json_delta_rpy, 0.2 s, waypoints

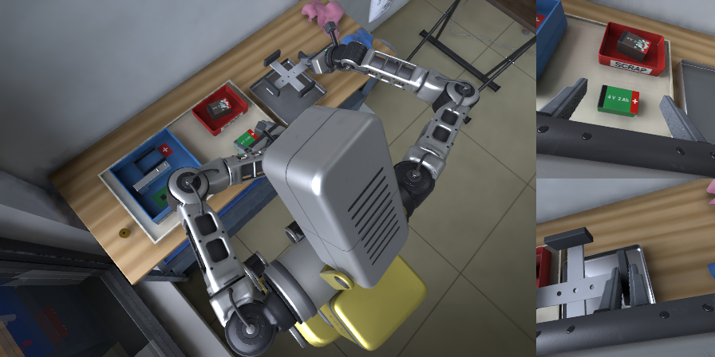R 550 -406 940, 72 6 -69, 8 -100 0, 11. L 451 -94 912, 79 5 -61, 7 -100 1, 102. Base. Camera 112 178 1746, 22 -25 -94, -63 -78 6

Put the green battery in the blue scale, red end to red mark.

{"right": {"position": {"x": -0.4, "y": -0.8, "z": 1.8}, "rotation": {"roll": -0.2, "pitch": -0.4, "yaw": 0.0}, "grip": 0.00}, "left": {"position": {"x": -7.2, "y": 0.7, "z": 0.0}, "rotation": {"roll": 0.2, "pitch": 0.2, "yaw": 0.6}, "grip": 0.97}, "base": {"forward": -0.1, "left": 0.0, "turn_left": 0.0}}
